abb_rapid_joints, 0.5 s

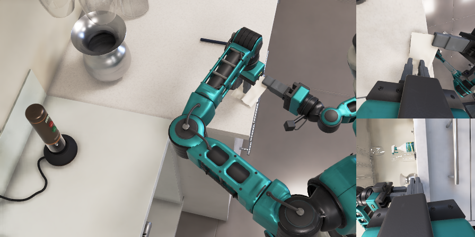R joints 39 35 -87 114 127 61 1, 467 -28 918, 94 34 0, 3 -10 -99, 2. L joints 85 19 -86 85 85 -92 -5, 484 49 945, 0 0 -100, -94 -34 0, 18. Torso joints 201. Camera -94 521 2168, 42 -19 -89, -51 -86 -6
T_ROB_R: MoveAbsJ [38.6,35.2,-86.7,114.5,127.2,60.9,1.5], vmax, fine, tool0;
T_ROB_R: g_MoveTo 1.7;
T_ROB_L: MoveAbsJ [85.1,19.3,-85.9,84.7,85.2,-92.0,-4.8], vmax, fine, tool0;
T_ROB_L: g_MoveTo 18.4;
Set_torso [200.5];

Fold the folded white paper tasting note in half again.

T_ROB_R: g_MoveTo 0.0;
T_ROB_L: MoveAbsJ [83.1,19.1,-86.8,84.3,83.4,-90.1,-5.0], vmax, fine, tool0;
